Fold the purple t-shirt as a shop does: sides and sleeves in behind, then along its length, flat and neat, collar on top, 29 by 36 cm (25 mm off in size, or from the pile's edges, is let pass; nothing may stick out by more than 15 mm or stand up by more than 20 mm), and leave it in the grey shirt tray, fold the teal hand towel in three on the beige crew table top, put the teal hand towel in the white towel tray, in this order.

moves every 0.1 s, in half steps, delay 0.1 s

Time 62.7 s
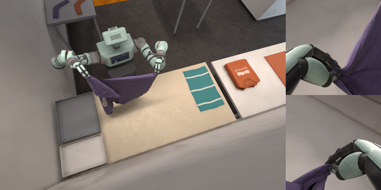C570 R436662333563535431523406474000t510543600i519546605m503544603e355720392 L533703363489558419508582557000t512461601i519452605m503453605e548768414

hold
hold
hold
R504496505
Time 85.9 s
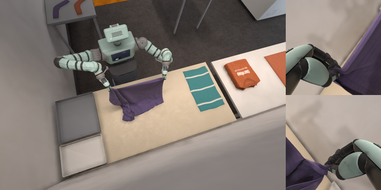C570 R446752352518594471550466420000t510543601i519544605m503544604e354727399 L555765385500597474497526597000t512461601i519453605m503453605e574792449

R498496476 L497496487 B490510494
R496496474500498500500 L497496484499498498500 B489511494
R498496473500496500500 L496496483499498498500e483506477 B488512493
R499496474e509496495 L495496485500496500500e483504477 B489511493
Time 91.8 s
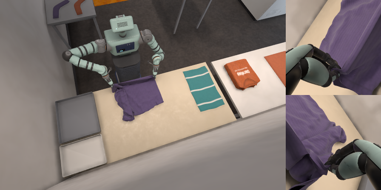C570 R434825392497600505553505415000t510543601i519544605m503545604e358744419 L543835425500600506496494600000t512461601i519453605m503453605e562836500

R500572506505500503500 L498568504506500500500e466524534
R501542504 L498540504503500500500e481512521
R500512503
L501496504500500500500
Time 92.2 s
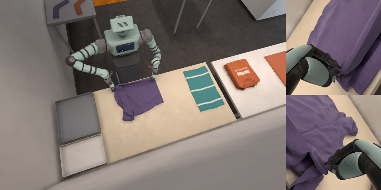C570 R434835392496600507553508416000t510543601i519544605m503545604e361749414 L543845426500600509496491600000t512461601i519453605m503453605e557839505

hold
L501498502
hold
hold
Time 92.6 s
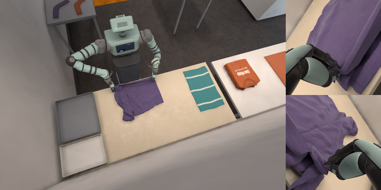C570 R434835392496600507553508415000t510543601i519544605m503545604e361749414 L543845426500600509496491600000t512461601i519453605m503453605e558839505

R500496500 L500498500
L502498499
hold
hold
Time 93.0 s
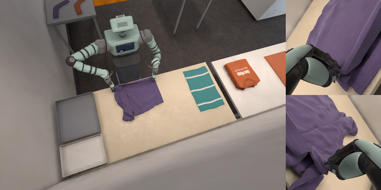C570 R434835392496600507553508416000t510543601i519544605m503545604e361748414 L543845426500600509496491600000t512461601i519453605m503453605e558839505

hold
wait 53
R500516503 L500506503
R500534503 L500516503
R501532502 L498516501
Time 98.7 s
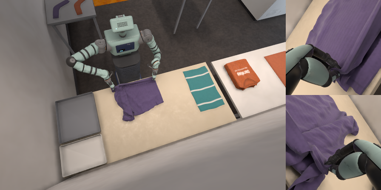C570 R434840392496600507553508416000t510543601i519544605m503545604e362751413 L543848426500600509496491600000t512461601i519453605m503453605e557840506

R500522500t507523486m501490495 L500510500
R498510501t506515492i497486492m501493497 L501504502t504483491i498516493m501508496
Rt504498500i498497497m500500499 Lt502498499i499505498m501502499
Rt503486504i498505500m500505501 Lt501509503i499498501m500497501
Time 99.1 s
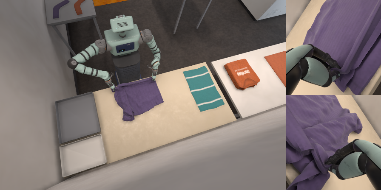C570 R434842392496600507553508415000t509543600i519545605m503546604e363753412 L543849425500600509496491600000t512462602i519452605m503452605e556840507

Rt503483504i498506501 Lt501511503i499497500
Rt505482505i498506501 Lt501511503i499497500m500497500
Rt503489502 Lt501506501
Rt500498500i500501500m500501500 Lt500501501
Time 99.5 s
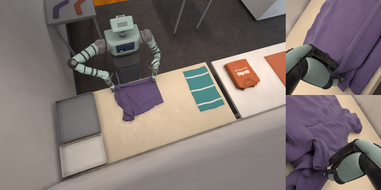C570 R434842392496600507553508416013t514525605i517552606m503550605e363753412 L543849425500600509496491600011t513473605i517449605m503449605e556840507

Rt499500500i501501500m500503500 Lt500502500i500497500m500498500
Rt499498500i501504500m500505500 Lt500504500i500495500m500496500
hold
hold
